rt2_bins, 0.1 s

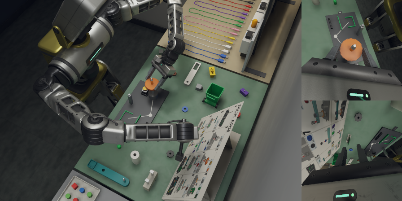R 547 -94 174, -19 33 -93, -86 -50 0, 31. L 302 110 127, -31 -59 -74, -89 46 0, 65. Base. Camera 739 -546 1231, -31 43 -85, 88 48 -7

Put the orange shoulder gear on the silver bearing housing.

0 128 128 128 128 128 128 183 128 128 115 127 127 129 127 128 128 128
